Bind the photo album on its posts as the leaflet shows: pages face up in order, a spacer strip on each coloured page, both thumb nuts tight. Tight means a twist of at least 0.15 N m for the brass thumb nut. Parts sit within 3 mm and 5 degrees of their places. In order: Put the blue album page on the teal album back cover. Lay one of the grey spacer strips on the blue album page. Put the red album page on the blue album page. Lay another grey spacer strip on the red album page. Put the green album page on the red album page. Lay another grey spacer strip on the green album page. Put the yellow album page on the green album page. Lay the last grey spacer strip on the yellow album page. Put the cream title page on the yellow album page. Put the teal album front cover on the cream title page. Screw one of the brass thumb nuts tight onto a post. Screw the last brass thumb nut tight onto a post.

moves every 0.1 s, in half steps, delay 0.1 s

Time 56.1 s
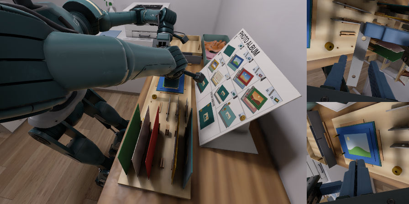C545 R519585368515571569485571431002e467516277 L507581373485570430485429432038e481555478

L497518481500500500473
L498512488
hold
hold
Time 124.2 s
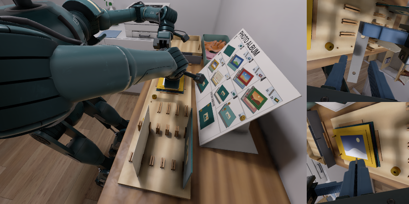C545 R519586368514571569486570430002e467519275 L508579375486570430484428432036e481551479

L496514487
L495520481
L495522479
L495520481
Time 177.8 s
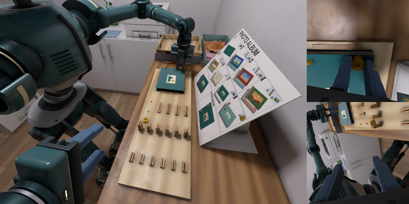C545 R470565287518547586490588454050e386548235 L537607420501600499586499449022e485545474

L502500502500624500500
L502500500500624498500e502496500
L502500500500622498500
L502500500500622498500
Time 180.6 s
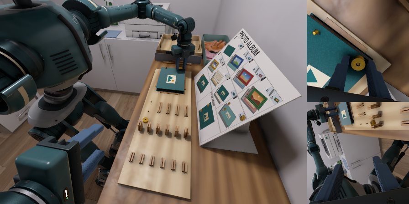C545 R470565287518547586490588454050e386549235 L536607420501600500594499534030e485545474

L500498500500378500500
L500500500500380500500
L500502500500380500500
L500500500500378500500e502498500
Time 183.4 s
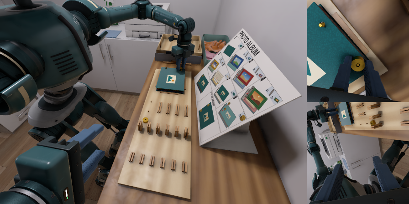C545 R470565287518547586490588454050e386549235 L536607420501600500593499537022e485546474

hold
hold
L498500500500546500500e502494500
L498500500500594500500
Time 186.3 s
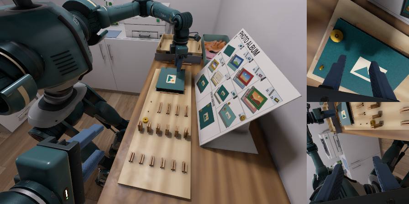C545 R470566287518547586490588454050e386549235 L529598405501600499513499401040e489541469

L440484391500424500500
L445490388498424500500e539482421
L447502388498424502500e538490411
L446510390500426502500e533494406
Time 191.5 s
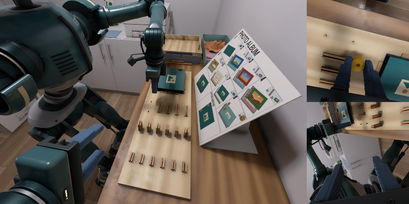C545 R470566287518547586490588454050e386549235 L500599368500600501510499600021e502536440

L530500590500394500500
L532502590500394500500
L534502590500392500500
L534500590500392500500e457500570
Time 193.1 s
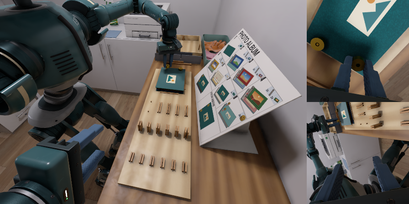C545 R470565287518547586490588454050e386549235 L518602418499600500402499483021e478540482

hold
L499502508
L498504516
L495506519
L495504519
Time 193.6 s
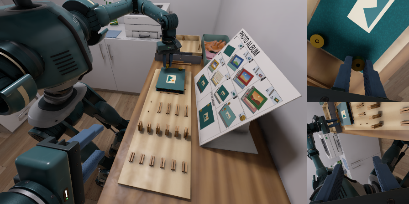C545 R470565287518547586490588454050e386549235 L518603420499600500402499483021e476540483

L498506514
L498506510
L499506504
L500506500
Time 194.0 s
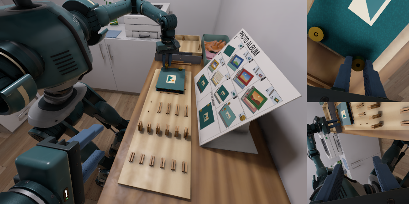C545 R470565287518547586490588454050e386549235 L517604423499600500402499483021e474541484

L500508498
L500510500
L500510500
L500512500
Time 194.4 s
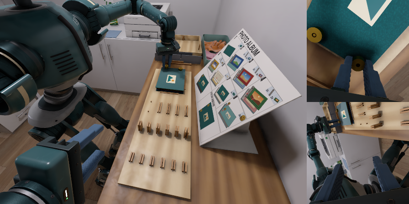C545 R470565287518547586490588454050e386549235 L517606423499600500402499483021e474541484

hold
hold
hold
L500504500498548500500
L500504500498596500500e500498498
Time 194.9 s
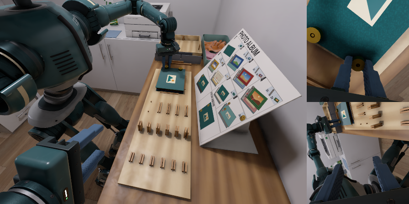C545 R470565287518547586490588454050e386549235 L517606423499600500402499483021e474542484

L500502500500618500500
L500502500500620500500
L500504500500620500500
L500504500500620500500e500498500
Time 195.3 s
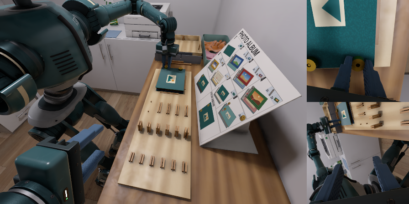C545 R470566287518547586490588454050e386549235 L517606423499600501417499556021e474542484

L500504500500620500500
L498504500500620500500
L498504500500620500500
L498504500500622500500e498496502
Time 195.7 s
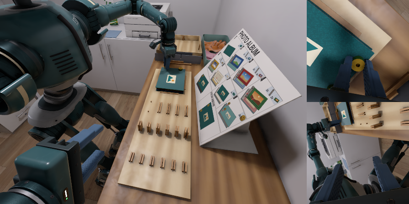C545 R470566287518547586490588454050e386549235 L517607424500600501488499599021e474542484

L498502500500622500500
L498502500500620500500
L498504500500620500500
L498504500500620500500
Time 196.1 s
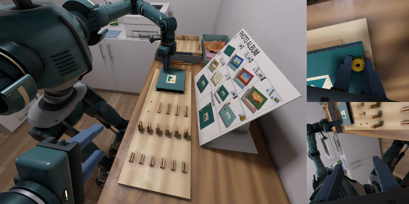C545 R470566287518547586490588454050e386549235 L517607424501600501569499572021e474542484

L498504500500620500500e503496496
L498504500500620500500
L498504500500620500500
L498504498500618500500
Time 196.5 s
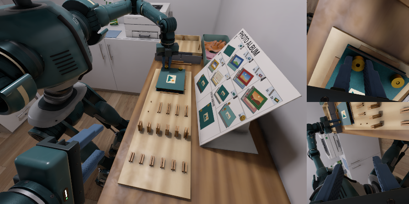C545 R470565287518547586490588454050e386549235 L517607424501600500600499494021e474541484

L498504498500618500500
L500504500500620500500e500498500
L500504500500620500500
L500504500500620500500
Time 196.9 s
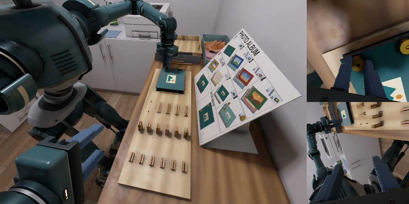C545 R470565287518547586490588454050e386549235 L518607424501600499560499420021e474542484

L500502500500620500500
L500502498500620500500e500498500
L500502498500620500500
L500502498500612500500
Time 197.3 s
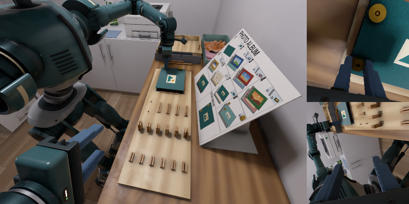C545 R470566287518547586490588454050e386549235 L518607424500600499477499403021e474542484

L500502498500570500500
L500502498500528500500
hold
hold
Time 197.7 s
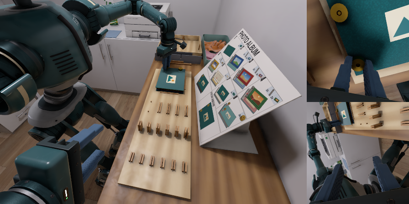C545 R470565287518547586490588454050e386549235 L518607423499600499431499428021e474542484

L500502498500498500514
L500502498500498500510
hold
hold
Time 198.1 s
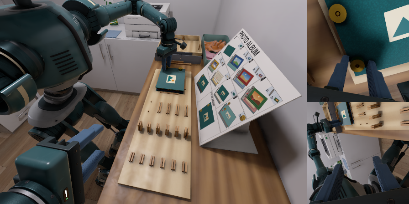C545 R470566287518547586490588454050e386549235 L518607423499600499431499428032e474542484

L500500500500492500500
L500500500500450500500e498494502
L498498500500406500500
L498498500500382500500
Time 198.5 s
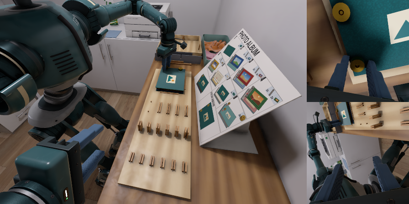C545 R470566287518547586490588454050e386549235 L518607423499600499442499419031e474542484

L500498500500378500500
L500500500500378500500e500496500
L502498500500376500500
L502500500500376500500
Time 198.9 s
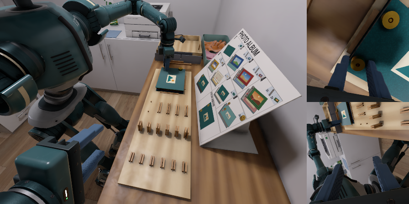C545 R470565287518547586490588454050e386549235 L518607424500600499524499403031e474542484

L500502500500378500500
L500500500500378500500e500498500
L500498500500378500500
L500500500500376498500
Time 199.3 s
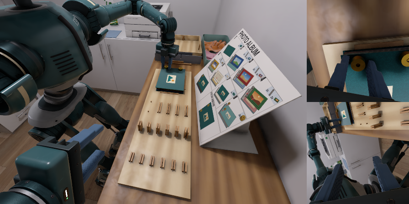C545 R470565287518547586490588454050e386549235 L517607424501600500591499458031e474542484

L500500500500376498500
L502500500500378500500e500498500
L502500500500378500500
L502500500500378500500
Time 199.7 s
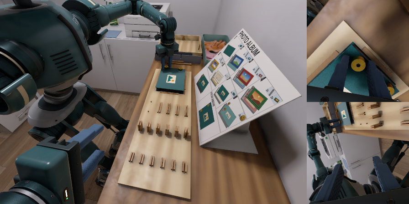C545 R470566287518547586490588454050e386549235 L517607424501600501589499545031e474542484

L500502500500378500500e500498500
L500502500500378500500
L500500498500376500500
L500500500500376500500e498498502
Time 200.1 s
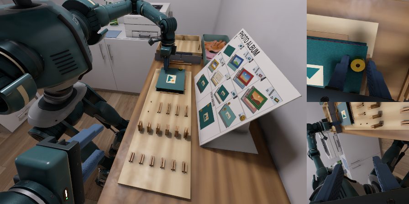C545 R470565287518547586490588454050e386549235 L517607424500600501521499598031e474542484

L500500500500378500500
L500498500500378500500
L498498500500378500500
L498500502500376500500e498496502
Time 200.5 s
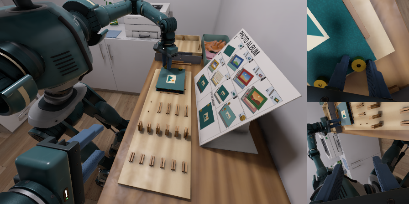C545 R470565287518547586490588454050e386549235 L517607423499600501437499577031e474542484

L500500500500386500470
L500500500500428500500
L500500500500472500500
hold
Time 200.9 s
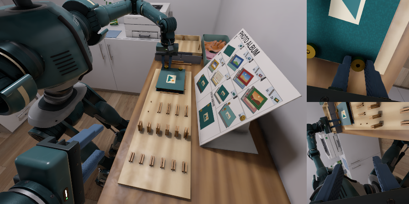C545 R470565287518547586490588454050e386549235 L517607423499600500401499513022e474541484

L500500500500508500500
L500500500500550500500
L500500500500596500500
L500500500500618500500e503496496
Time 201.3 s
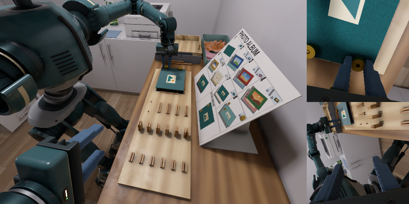C545 R470565287518547586490588454050e386549235 L517607423499600500403499525021e474542484

L500500500500622500500
L500500500500622500500
L500500500500622500500
L500500498500624500500
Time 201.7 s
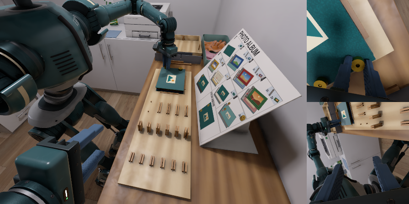C545 R470565287518547586490588454050e386549235 L517607423500600501457499590021e474542484

L500500498500624500500e500496500
L500500498500622500500
L500500498500622500500
L500500498500624500500
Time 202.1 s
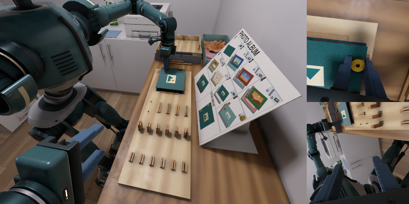C545 R470566287518547586490588454050e386549235 L517607424500600501543499590021e474542484

L498500500500624500500e500498500
L498500500500622500500
L498500500500622500500
L500500500500624500500e498496502
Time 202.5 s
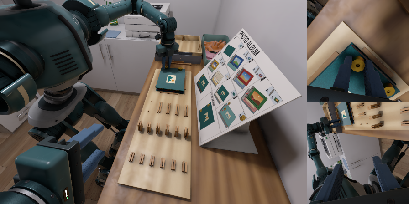C545 R470565287518547586490588454050e386549235 L517607424501600501597499523021e474542484

L498500500500624500500
L498502500500622500500
L500502500500622500500
L500502500500624500500
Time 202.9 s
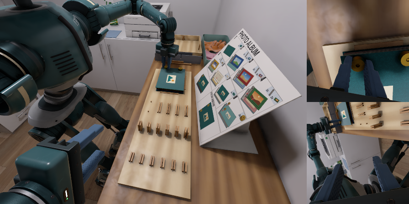C545 R470566287518547586490588454050e386549235 L518607424501600500579499438021e474542484

L500502500500624502500e500494500
L500502500500622502500
L498500500500622500500
L498500500500622500500
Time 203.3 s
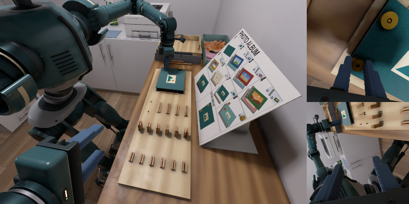C545 R470565287518547586490588454050e386549235 L518607424500600499501499400021e474541484

L498502500500614500500
L500502500500574500500
hold
hold
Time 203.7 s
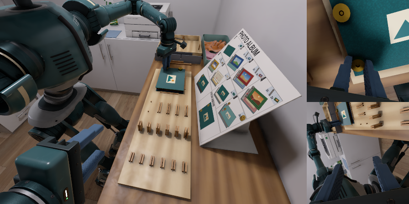C545 R470565287518547586490588454050e386549235 L518607423500600499432499427021e474542485

L500500500500500500500
hold
L500500500500500500515
L500500500500500500509
hold
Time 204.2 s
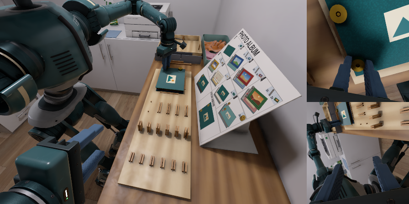C545 R470566287518547586490588454050e386549235 L518607423500600499431499428027e474542485

hold
L500500500500492500500
L500500500500450500500e503492496
L500500500500404500500
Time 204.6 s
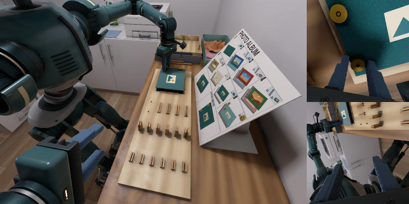C545 R470565287518547586490588454050e386549235 L518607423500600499432499427030e474542485

L500498498500382500500
L500500500500378500500
L500500500500378500500
L500500500500378500500e500496500
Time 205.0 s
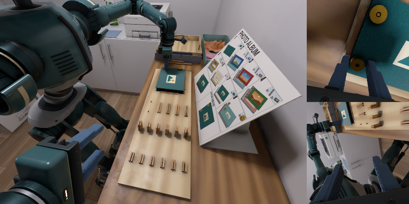C545 R470565287518547586490588454050e386549235 L518607423500600499503499400030e474542484

L500500500500378500500
L500500500500376500500
L500502502500376500500
L502502502500378500500e498496502
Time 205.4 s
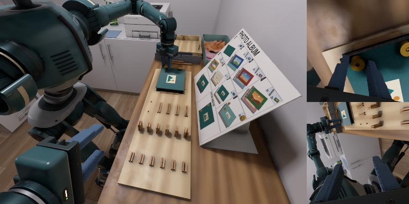C545 R470565287518547586490588454050e386549235 L517607424501600500580499440030e474542484

L500500500500378500500
L500498498500378500500
L500500498500378500500
L500500500500376498500
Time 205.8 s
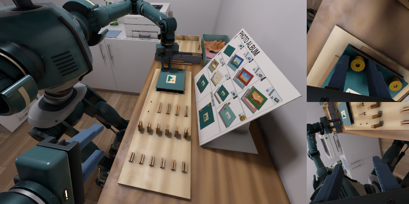C545 R470565287518547586490588454050e386550235 L517607424501600500597499524030e474542484

L500500502500376498500e498498502
L498500502500378500500
L500500500500378500500
L500500500500378500500e500498500
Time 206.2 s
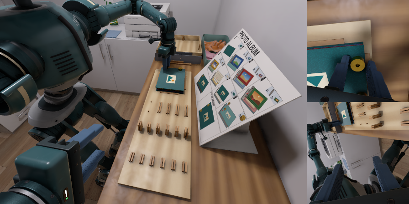C545 R470565287518547586491588454050e386549235 L516607424501600501542499591030e474542484

L500498500500378500500
L500498498500378500500
L500502498500376500500
L500500500500376500500e500498500
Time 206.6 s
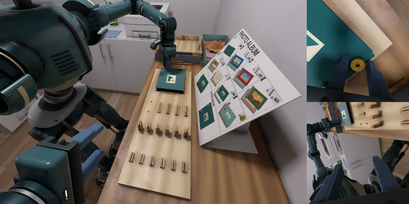C545 R470565287518547586490588454050e386549235 L516607423499600501456499590030e474542484

L500500500500378500500
L500502500500386500470
L500502500500426500500
hold
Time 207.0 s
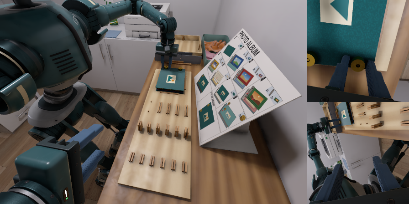C545 R470565287518547586490588454050e386548235 L517607423499600500403499523025e474542484

L500500500500496500500
L500500500500508500500
L500500500500550500500e498494502
L500500502500596500500
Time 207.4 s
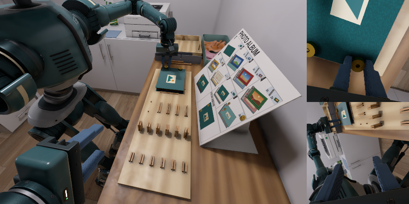C545 R470565287518547586490588454050e386548235 L517607423499600500401499513022e474542484

L502498500500618500500
L502498500500622500500
L500498500500622500500e500496500
L500498500500622500500
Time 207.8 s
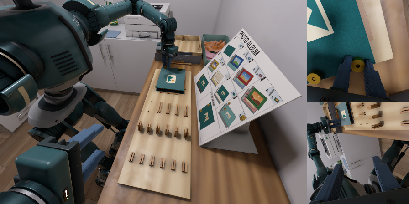C545 R470565287518547586490588454050e386549235 L517607423499600501438499578022e474542484

L500500500500622500500
L500500498498624500500
L500498498500624500500e500496500
L500498498500624500500
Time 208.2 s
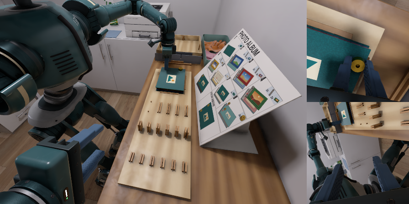C545 R470565287518547586490588454050e386549235 L517607424500600501522499598022e474542484

L500498500500622500500
L500500500498622500500
L500500500500622500500e498496502
L500500500500624500500
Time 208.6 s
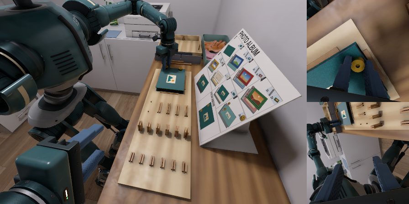C545 R470565287518547586490588454050e386549235 L517607424501600501590499544022e474542485

L500500500500624500500
L500498498500622500500
L498498498500622500500e500496500
L498500498500624500500
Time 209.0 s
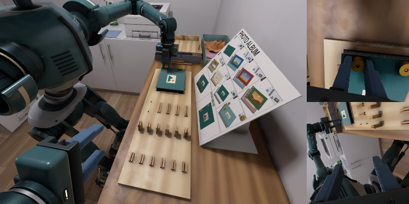C545 R470565287518547586490588454050e386549235 L518607424501600500590499457022e474542484

L500500498500624500500
L500500500500622500500
L500498500500622500500e500498500
L500498500500624500500
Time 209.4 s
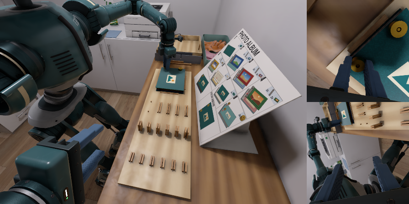C545 R470565287518547586490588454050e386549235 L518607424501600499523499403022e474542484

L500500500500624500500
L500500500500614500500
L500500502500572500500
L500500502500528500500
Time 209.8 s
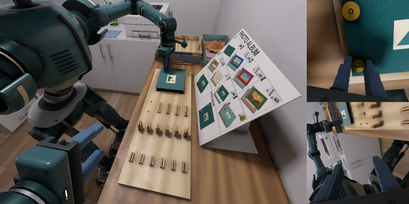C545 R470566287518547586490588454050e386549235 L518607423500600499440499420022e474542484

hold
hold
L500500502500500500514
L500500502500500500508
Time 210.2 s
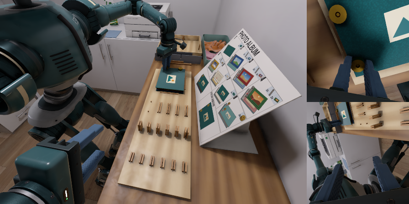C545 R470566287518547586490588454050e386549235 L518607423499600499430499428022e474542485

hold
hold
L500498498500492500500e503492496
L500500498500450500500e500492500
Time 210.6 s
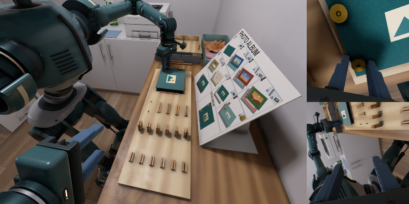C545 R470565287518547586490588454050e386549235 L518607423499600499430499428030e474542485

L500500500500404500500
L500500500500382500500
L500500498500378500500
L498500498500378500500e502498498
